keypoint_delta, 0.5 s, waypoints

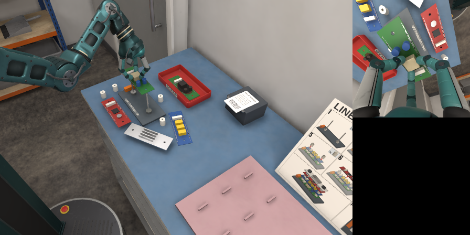R -163 629 799, 0 100 0, -90 0 44, 30, tips 0 -24 152, 18 11 152, -22 13 152. Base. Camera 790, -1 74 67, 100 1 0

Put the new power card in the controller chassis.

R498511500489499507516499494t500510496i491497496m512490494 B500500500
